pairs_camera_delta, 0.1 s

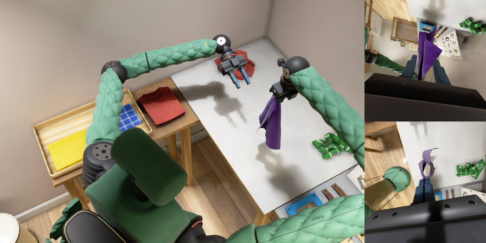R 372 -83 1477, -4 44 90, 88 -40 24, 2. L 268 -167 1708, 45 88 -18, 88 -40 24, 40. Base. Camera 1620, -4 -57 -82

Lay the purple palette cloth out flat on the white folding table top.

R: position x=+1 y=+0 z=+0 rotation rx=-0.1 ry=-0.7 rz=-1.0 grip=+2 | L: position x=+1 y=+1 z=-1 rotation rx=-0.4 ry=-0.6 rz=+0.2 | base forward=+0 left=+0 turn_left=+0.0
